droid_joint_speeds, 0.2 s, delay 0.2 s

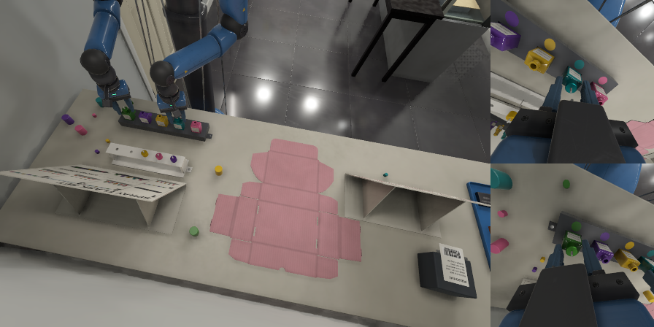R joints -17 -18 111 0 -93 166, 311 -144 87, 0 -1 -100, -51 86 -1, 38. L joints -32 -14 107 0 -93 -124, 310 71 86, 0 0 -100, -40 92 -1, 38. Torso joints 845. Base. Camera 813 396 827, -44 -3 -90, -18 98 6

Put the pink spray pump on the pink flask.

[0.01, 0.01, -0.01, 0.00, 0.00, -0.01, 0.59, 0.10, 0.18, 0.29, 0.00, -0.47, 0.61, 0.55, 0.000, 0.000, 0.000, 0.00]
